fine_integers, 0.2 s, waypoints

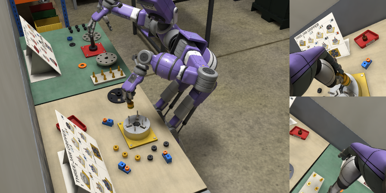R 422 -156 331, 0 0 -100, 100 0 0, 96, tips 15 -12 123, 21 106 124, 4 106 125, -13 107 122. L 452 303 191, 0 0 -100, -94 -33 0, 5, tips 15 -35 124, 24 -53 126, 7 -56 125, -10 -43 56. Base. Camera 888 1447 1211, -32 -70 -64, -90 43 -2
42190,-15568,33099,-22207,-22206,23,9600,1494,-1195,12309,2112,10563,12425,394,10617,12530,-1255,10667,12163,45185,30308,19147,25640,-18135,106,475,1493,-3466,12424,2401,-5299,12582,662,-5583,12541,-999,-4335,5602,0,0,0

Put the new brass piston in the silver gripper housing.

42189,-15583,33110,-22214,-22208,27,9600,1493,-1193,12310,2112,10562,12425,393,10616,12531,-1256,10666,12164,44586,34815,17011,26530,-16897,-20,0,1671,-4943,11932,2209,-4562,12286,607,-4819,12154,-994,-4257,5645,-8,4,-1
